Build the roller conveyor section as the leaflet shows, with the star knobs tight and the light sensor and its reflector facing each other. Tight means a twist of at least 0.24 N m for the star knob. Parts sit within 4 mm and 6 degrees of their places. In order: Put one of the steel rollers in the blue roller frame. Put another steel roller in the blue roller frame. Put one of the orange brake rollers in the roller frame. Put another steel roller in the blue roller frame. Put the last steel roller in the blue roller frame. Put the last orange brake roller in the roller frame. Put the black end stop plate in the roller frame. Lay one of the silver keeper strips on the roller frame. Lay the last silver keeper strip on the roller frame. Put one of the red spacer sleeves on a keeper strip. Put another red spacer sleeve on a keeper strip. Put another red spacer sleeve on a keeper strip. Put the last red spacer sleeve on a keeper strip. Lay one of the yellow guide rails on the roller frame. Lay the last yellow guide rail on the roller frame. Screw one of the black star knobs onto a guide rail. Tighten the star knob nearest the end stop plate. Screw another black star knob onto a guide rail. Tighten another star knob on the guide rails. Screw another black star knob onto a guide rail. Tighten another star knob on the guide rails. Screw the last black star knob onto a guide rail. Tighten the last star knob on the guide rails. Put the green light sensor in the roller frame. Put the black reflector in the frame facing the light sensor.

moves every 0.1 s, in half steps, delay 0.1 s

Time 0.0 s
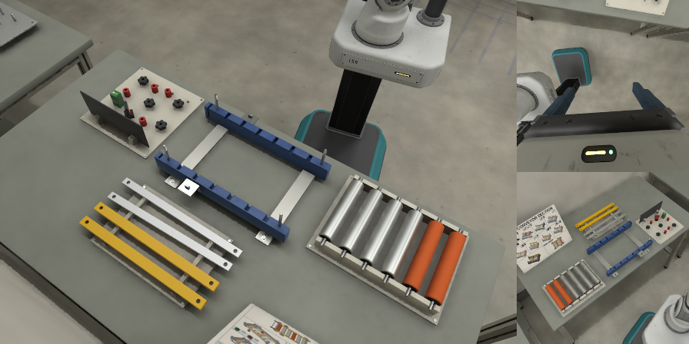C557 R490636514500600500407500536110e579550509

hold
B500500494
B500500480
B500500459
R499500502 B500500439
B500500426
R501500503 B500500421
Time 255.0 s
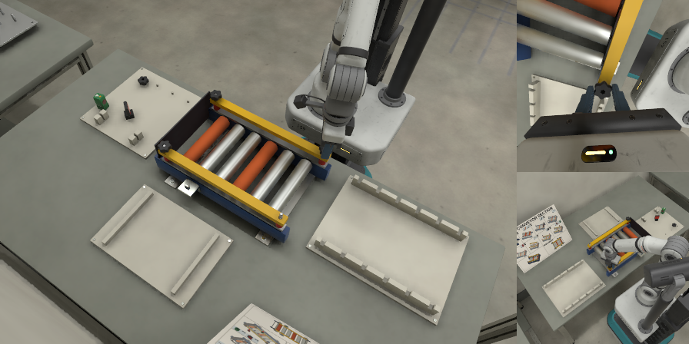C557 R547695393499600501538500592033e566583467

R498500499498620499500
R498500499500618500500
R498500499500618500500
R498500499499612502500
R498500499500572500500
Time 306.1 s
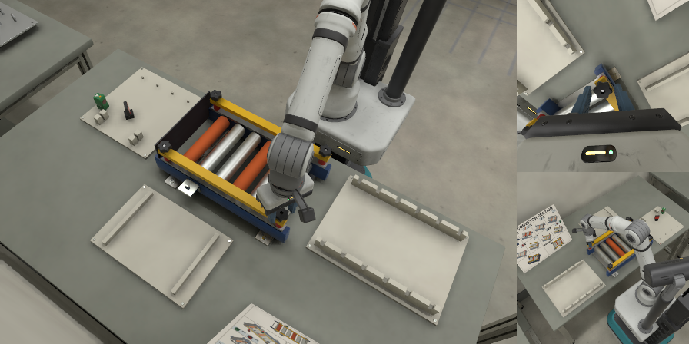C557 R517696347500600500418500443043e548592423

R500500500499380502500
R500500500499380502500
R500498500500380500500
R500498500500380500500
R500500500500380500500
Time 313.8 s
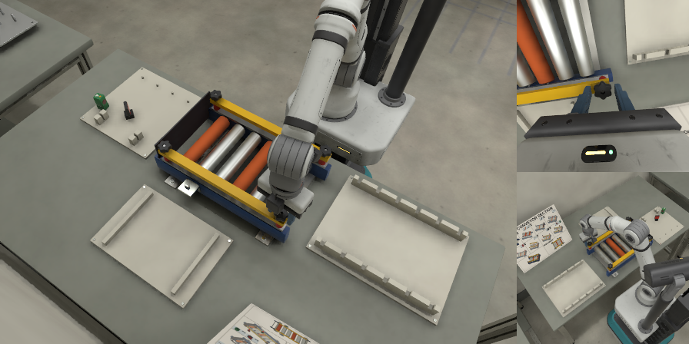C557 R517696347500600501579500438043e548593423

R500500500500510500500
R500500500500550500500
R500500500500594500500
R500500500500616500500
R500500500500620500500
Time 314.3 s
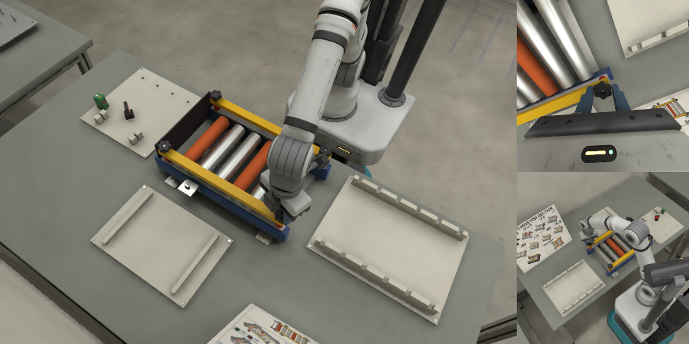C557 R517696347500600500543500410034e548593423

R500500500500620500500
R500500500500620500500
R500500500500622500500
R500500500500622500500
R500500500500620500500
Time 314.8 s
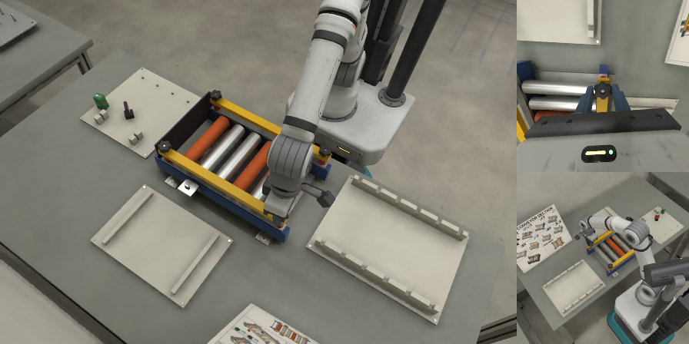C557 R517697347500600500438500422034e548593423

R500500500500620500500
R500500500500620500500
R500500500500620500500
R500500500500620500500
R500500500500620500500
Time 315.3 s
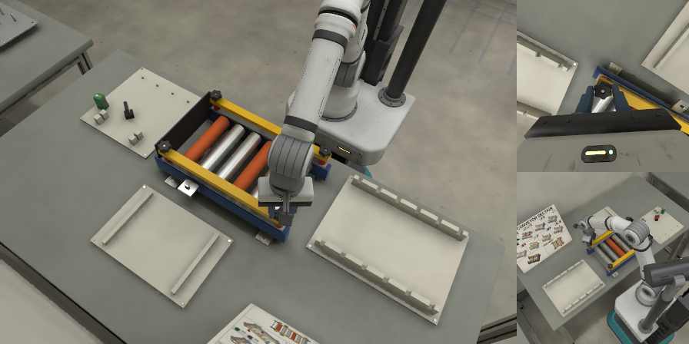C557 R517697347500600500400500509034e548593423

R500500500500620500500
R500500500500620500500
R500500500500620500500
R500500500500620500500
R500500500500622500500
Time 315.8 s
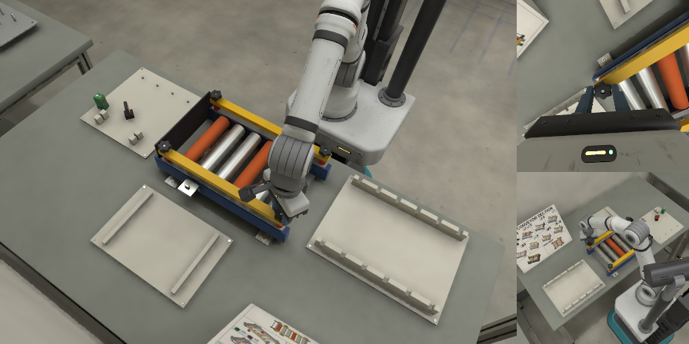C557 R517697347500600500463500593034e548593423

R500500500500622500500
R500500500500620500500
R500500500500620500500
R500500500500620500500
R500500500500620500500
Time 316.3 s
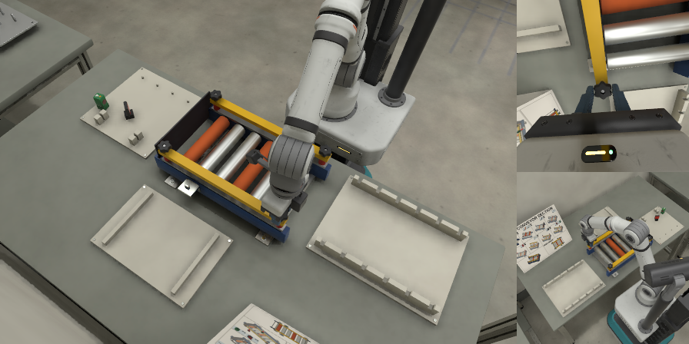C557 R517697347500600500575500567034e548593423

R500500500500620500500
R500500500500612500500
R500500500500572500500
R500500500500528500500
hold
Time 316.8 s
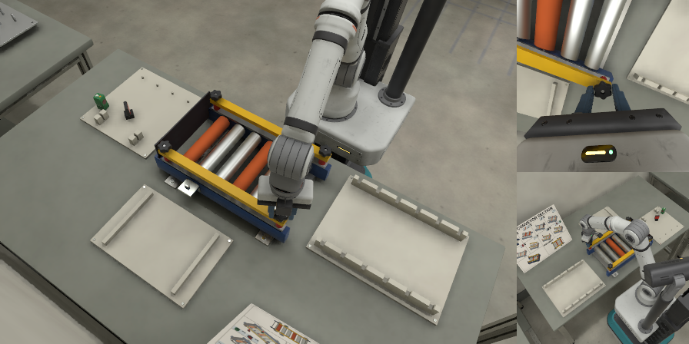C557 R517697347500600501599500486034e548593423

hold
R500500500500498500510
R500500500500490500509
R500500500500452500500
R499498502500412500500
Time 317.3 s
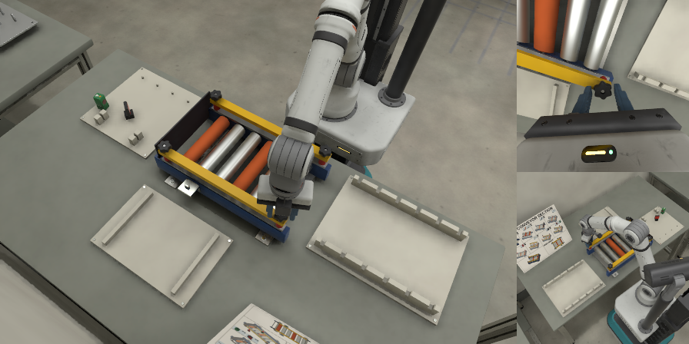C557 R517697347500600501600500492044e548593423

R499498502500390500500
R500500500500386500500
R500500500500386500500
R500500500500386500500
R500500500500386500500
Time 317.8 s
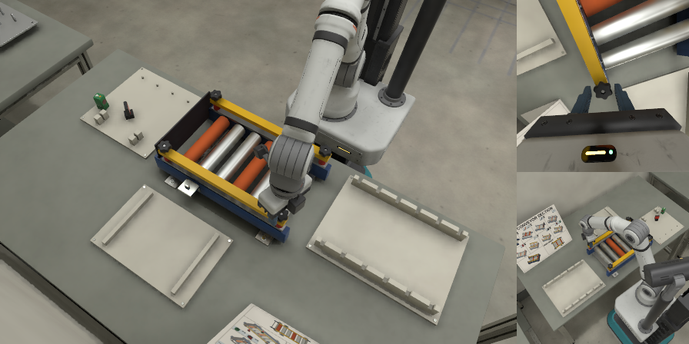C557 R517697347499600500560500580043e548593423

R500500500500388500500
R502500501500388500500
R500498500500386500500
R500498500500386500500
R500500500500386500500
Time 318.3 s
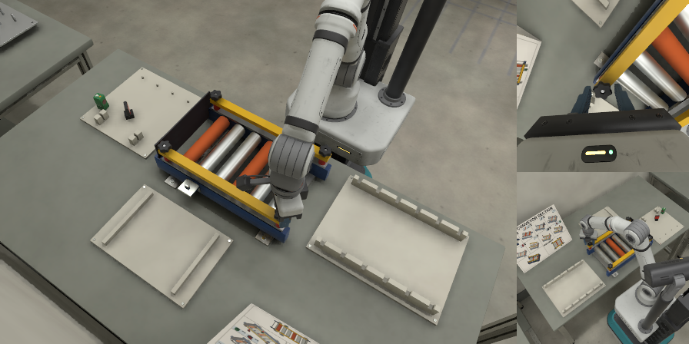C557 R517697347500600500461500592043e548592423

R500500500500386500500
R500500500502388501500
R500500500502388501500
R502500501500386500500
R500500500500386500500
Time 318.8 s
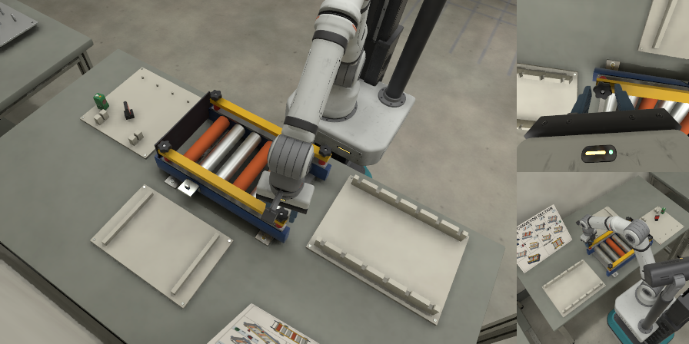C557 R517697347500600500401500513043e548593423

R499500502500386500500
R500500500500386500500
R500498500500394500500
R500498500500434500500
R500500500500476500500
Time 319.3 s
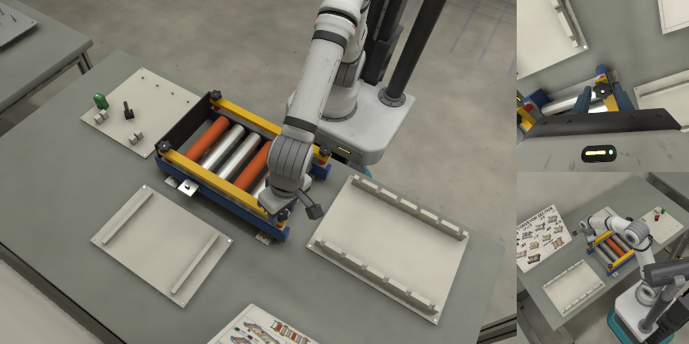C557 R517697347500600500435500424043e548593423

hold
hold
R500500500500502500479
R500500500500508500500
R500500500500546500500
R500500500500586500500
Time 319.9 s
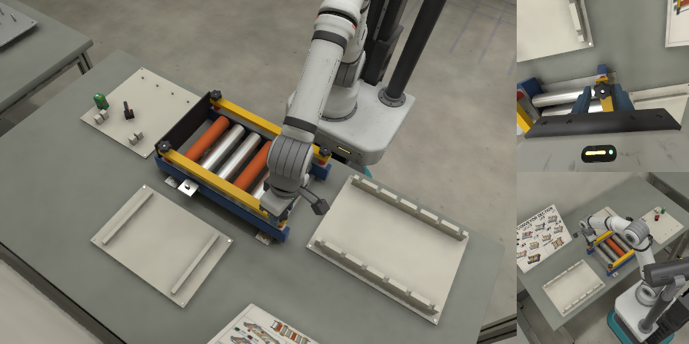C557 R517697347500600500436500423041e548593423

R500498500500606500500
R500498500500610500500
R500498500500610500500
R500498500500610500500
R500498500500610500500
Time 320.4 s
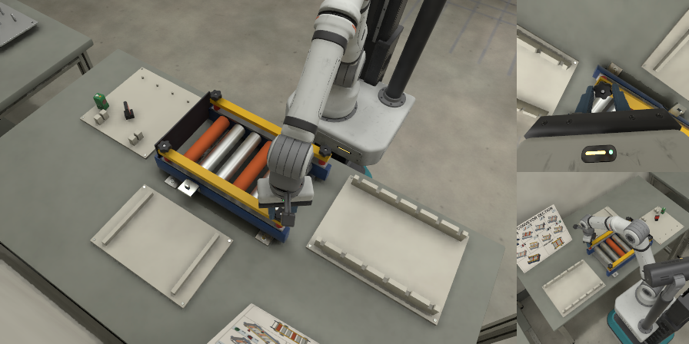C557 R517697347500600500400500503033e548593423

R500498500500610500500
R500500500500610500500
R500500500500606500500
R500498500500586500500
R500498500500564500500
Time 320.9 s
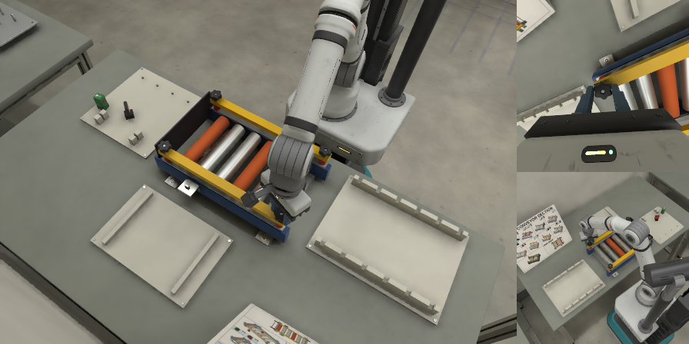C557 R517697347500600500448500586033e548593423

R500498500500554500500
R500498500500552500500
R500498500500552500500
R500498500500552500500
R500498500500550500500
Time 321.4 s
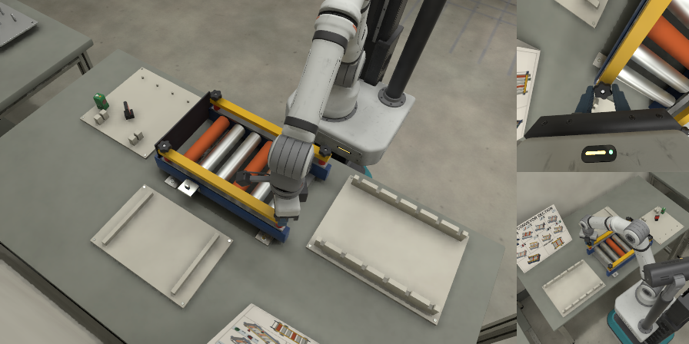C557 R517697347500600500504500600033e548593423

R500498500500550500500
R500498500500552500500
R500498500500552500500
R499498502500552500500
R499498502500552500500
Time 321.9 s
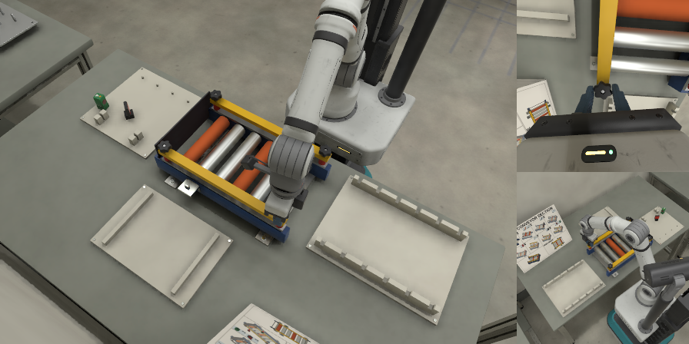C557 R517697347500600500549500587033e548593423

R499498502500552500500
R499498502500552500500
R499498502500552500500
R500498500500550500500
R500498500500538500500
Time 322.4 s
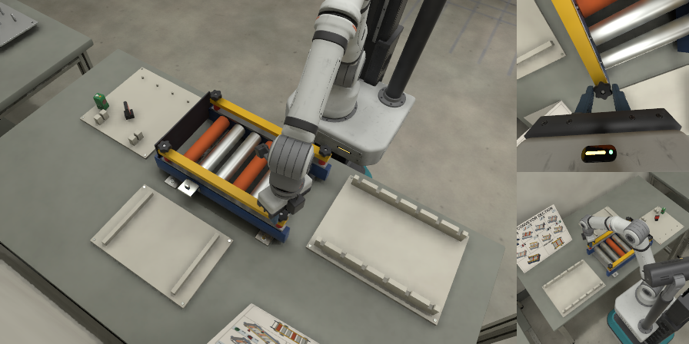C557 R517697347500600500583500555033e548593423

R501498498500526500500
R501498498500520500500
R500500500500496500500
hold
hold
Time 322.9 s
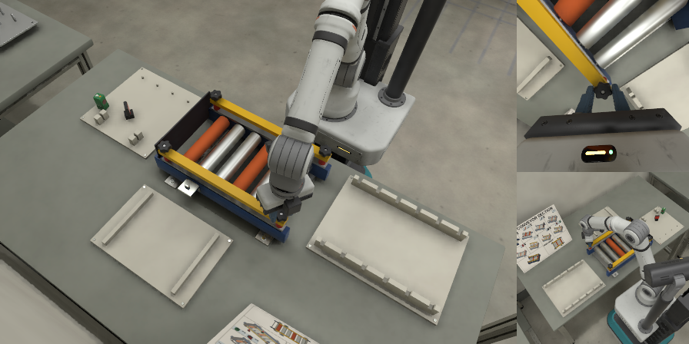C557 R517697347500600501591500542033e548593423

hold
hold
R500500500500504500500
R500500500500510500500
R500500500500510500500
hold
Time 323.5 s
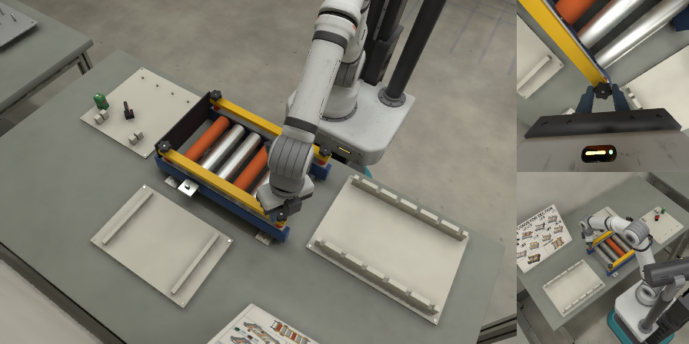C557 R517697347500600501591500541033e548593423

hold
R500500500500508500500
R500500500500512500500
R500500500500512500500
hold
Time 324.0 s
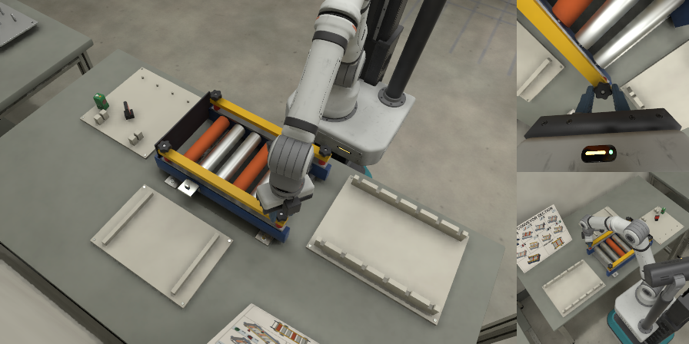C557 R517697347500600501593500536033e548593423

hold
R500500500500502500511
hold
hold
hold
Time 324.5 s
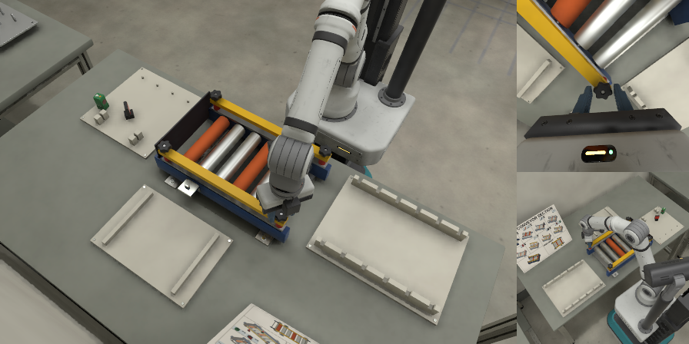C557 R517697347500600501594500535044e548593423

R500496500
R500486500
R499474502
R491466508
R477468518500496500500
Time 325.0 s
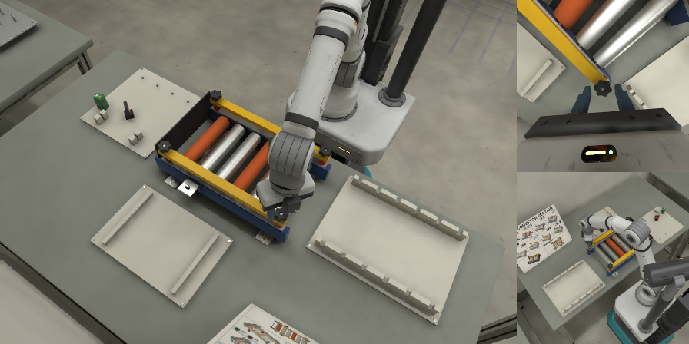C557 R517692348500600501594500535044e549592425

R451480541500490500500
R425490562500486500500
R410494576500484500500
R404496580500482500500
R402496581500482500500
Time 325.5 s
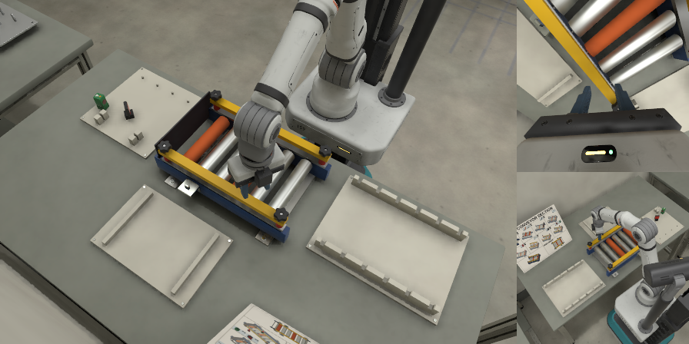C557 R497689363500600500588500547044e544590433

R399494583502482501500
R399494583501482503500
R400496581501482503500
R400496581500482500500
R400496581500482500500
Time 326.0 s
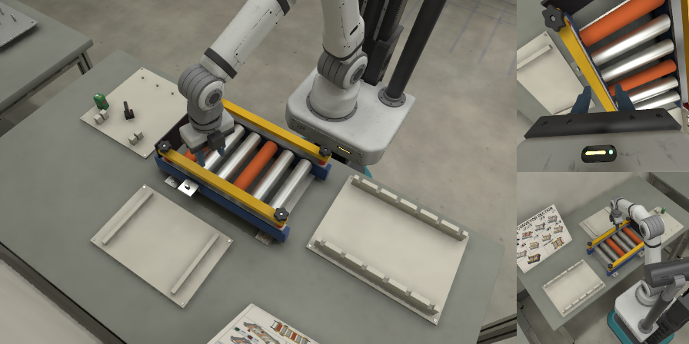C557 R473688383500600500580500559044e538590438

R399494583501482503500
R401496583501480503500
R400498581502480501500
R400504581502482501500
R400524581502482501500
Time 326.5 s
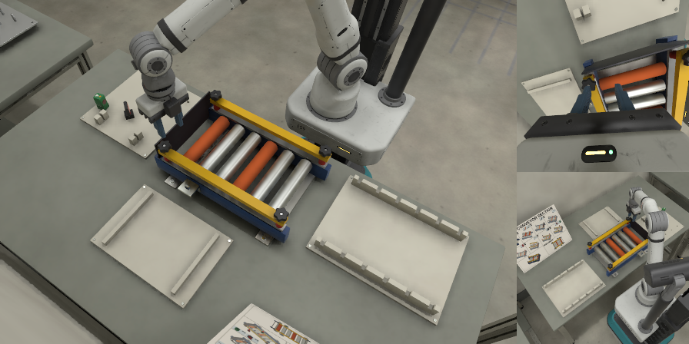C557 R443687406500600500568500574044e522594443

R400544581500482500500
R398556580500482500500
R400558581501482503500
R400556581501482503500
R400552581501482503500
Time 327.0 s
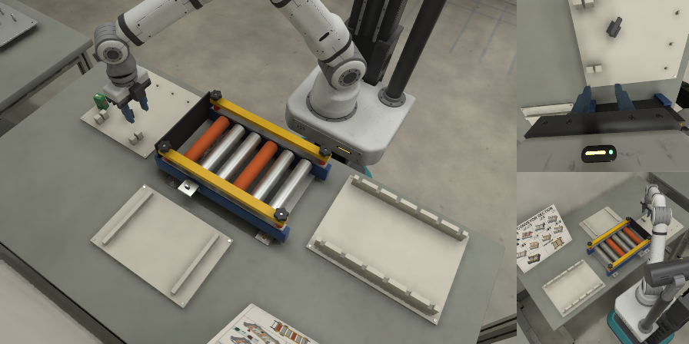C557 R417701428500600500554500584044e501607448

R400534581499482502500
R400512581499482502500
R405502576502482501500
R414502571502484501500
R431502555499488502500
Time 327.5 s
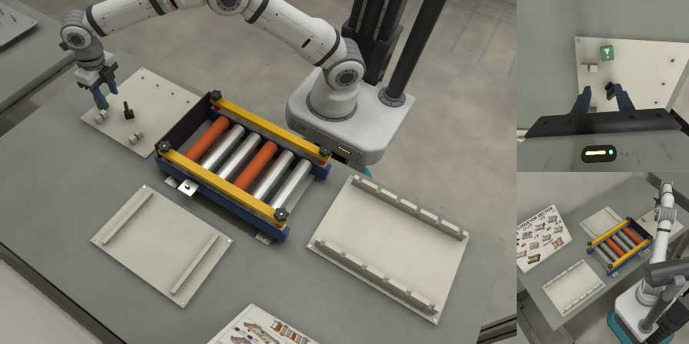C557 R393705446501600500541500591044e485622454

R448500542499492502500
R469498524502494501500
R484500510
hold
R499500502
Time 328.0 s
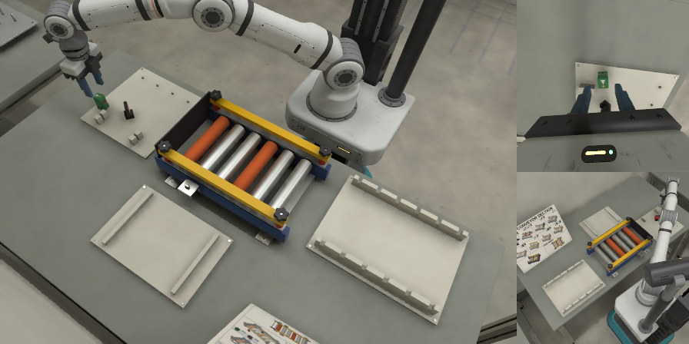C557 R383705454500600500536500593044e476636458

hold
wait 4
R503516499497502501492
R503534499
R502546501
R500546500
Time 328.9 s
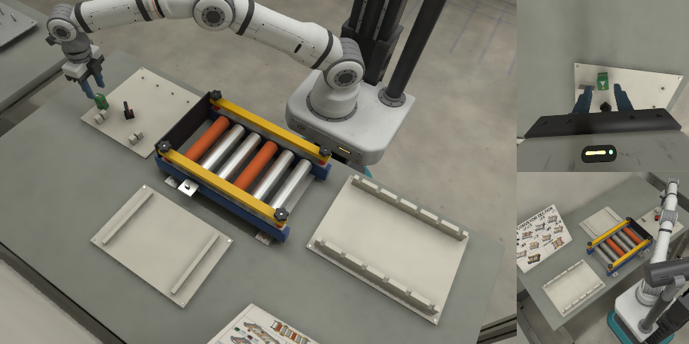C557 R384710454500600499537501593036e476637459

R500538500
R500524500
R500512500
hold
hold
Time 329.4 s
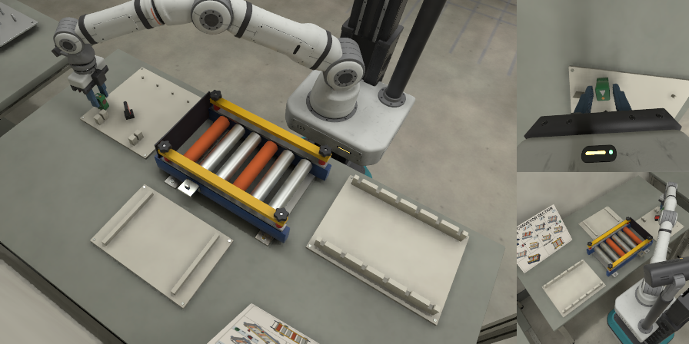C557 R384717454500600499537501593036e475638459

hold
R500498500500500500476
hold
hold
hold
hold
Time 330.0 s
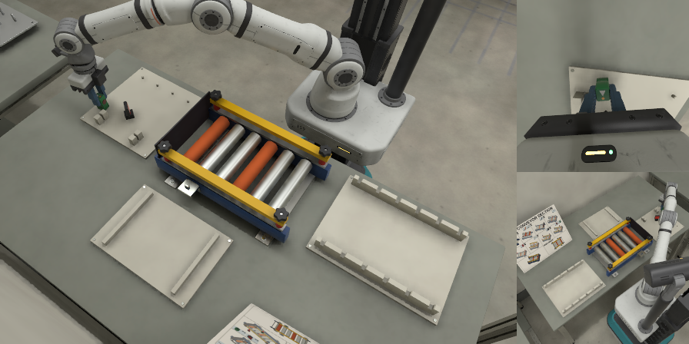C557 R384717454500600499537501593023e475638459

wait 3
R500478500
R502456501
R513444500500506500500
R528446497500512500500
R563446489500528500500
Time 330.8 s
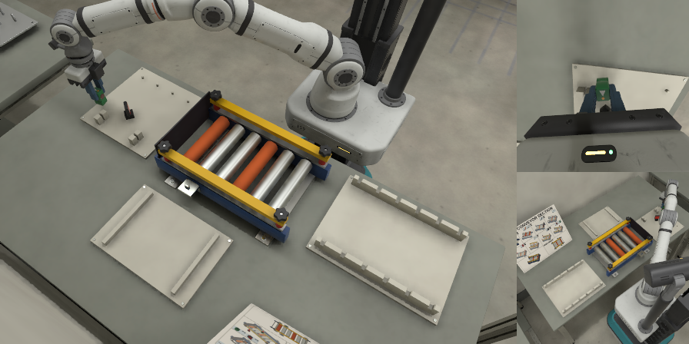C557 R385708454500600499539501592023e478632459

R596446483501542498500
R618450480501550498500
R625456478501554498500
R627458479501556498500
R629458479500558500500
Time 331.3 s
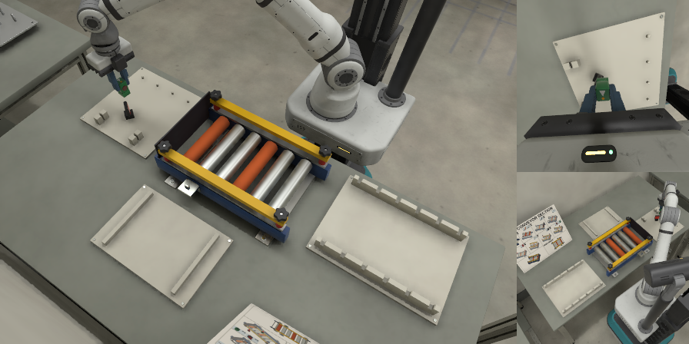C557 R409697450499600500569500572023e498608457

R627460479498558499500
R627458479499556497500
R627458479499556497500
R629458479501556498500
R630458477501556498500
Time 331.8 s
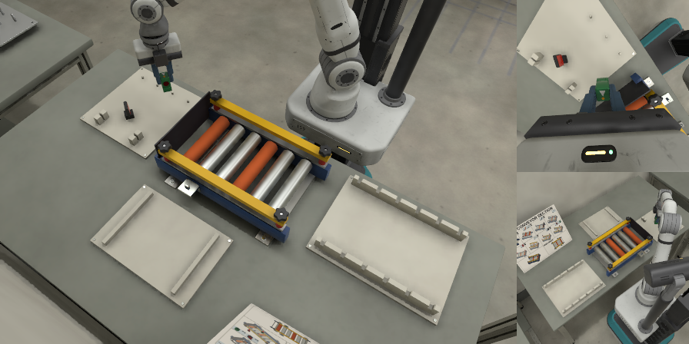C557 R443686445499600500596501528023e529590457

R628462477501558498500
R625480478499558497500
R625496480499556497500
R620506481499552497500
R612508480501548498500
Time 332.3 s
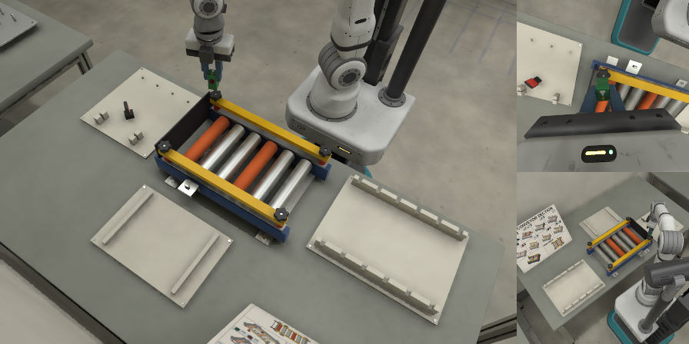C557 R480679439499600501596501472023e566583463

R587514485501540498500
R563526489501530498500
R536554493499518497500
R518578496498508499500
R505578497500504500500
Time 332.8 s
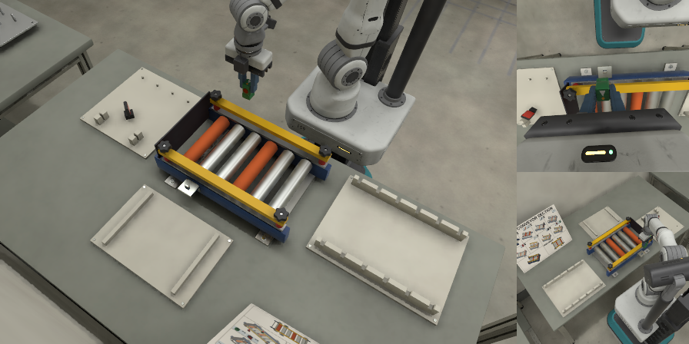C557 R498688436500600501584500446023e572583466

R501560498
R500536500
R500520500
hold
hold
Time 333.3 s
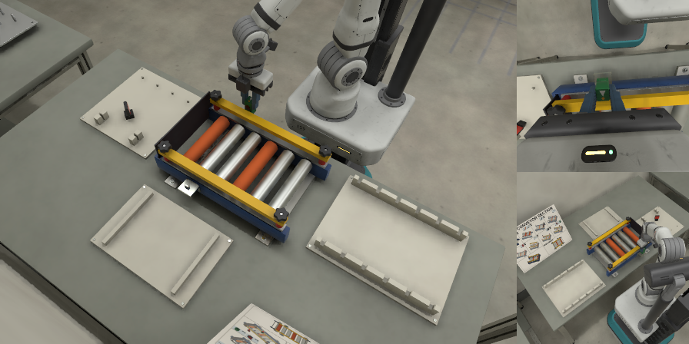C557 R499700436500600501584500445023e566583464

hold
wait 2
R500502500
R499508502
R499512502
R500512500
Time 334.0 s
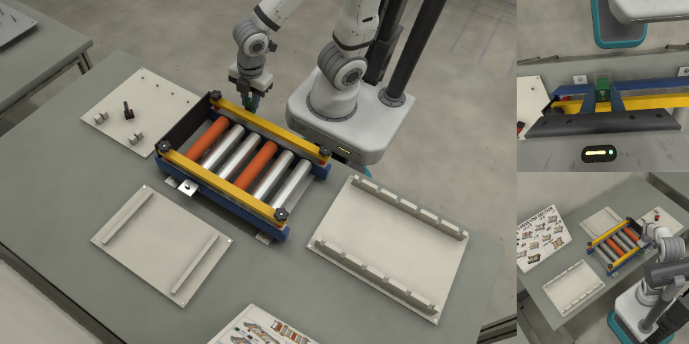C557 R499702436500600501584500445023e565583463

R500510500
R500510500
R498510499
R500510500
R500512500
